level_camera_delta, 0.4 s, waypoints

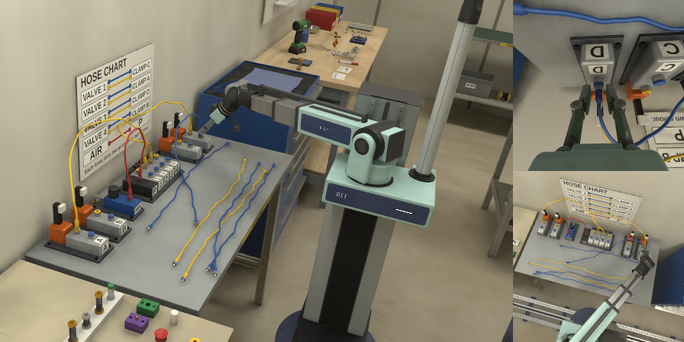R -113 933 2106, -57 80 18, -30 0 -95, 25. Base. Camera 1020, 6 46 88, 99 -12 0

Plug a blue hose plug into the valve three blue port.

R567394454490517477500 B500500500
